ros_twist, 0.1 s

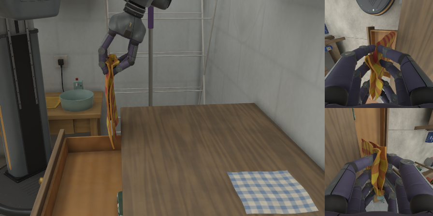R 710 -151 1026, -30 -27 -91, -64 -65 40, 1, tips 22 -8 176, 22 12 177, -22 8 177, -22 -11 176. L 636 -69 1009, -24 -30 -93, 67 64 -38, 0, tips 22 3 176, 22 -16 177, -22 -12 176, -22 7 175. Camera 1467 -866 1314, -57 73 -38, 79 62 1

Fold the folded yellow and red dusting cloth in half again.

right_twist: {linear: {x: 0.000, y: 0.000, z: 0.000}, angular: {x: 0.00, y: 0.00, z: 0.00}}
right_gripper: {position: 0.000}
right_thumb: {thumb_x: 0.000, thumb_y: 0.000, thumb_z: 0.000}
right_index: {index_x: 0.000, index_y: 0.000, index_z: 0.000}
right_middle: {middle_x: 0.000, middle_y: 0.000, middle_z: 0.000}
right_ring: {ring_x: 0.000, ring_y: 0.000, ring_z: 0.000}
left_twist: {linear: {x: 0.000, y: 0.000, z: 0.000}, angular: {x: 0.00, y: 0.00, z: 0.00}}
left_gripper: {position: 0.000}
left_thumb: {thumb_x: 0.000, thumb_y: 0.000, thumb_z: 0.000}
left_index: {index_x: 0.000, index_y: 0.000, index_z: 0.000}
left_middle: {middle_x: 0.000, middle_y: 0.000, middle_z: 0.000}
left_ring: {ring_x: 0.000, ring_y: 0.000, ring_z: 0.000}
